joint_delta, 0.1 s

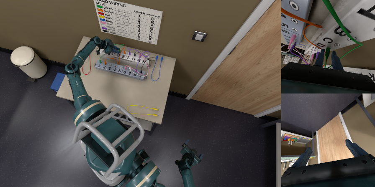R joints 80 89 -109 137 -159 50 -104, 410 -329 99, 71 0 -71, 0 100 0, 110. L joints 56 74 -66 53 133 -57 -74, 523 576 99, 60 -38 -71, 54 84 0, 23. Torso joints 387. Base. Camera 63 -134 1344, 26 24 -93, 74 -68 3

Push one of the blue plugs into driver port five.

R500500500500499500500500 L499506501506501498501500 B500500500
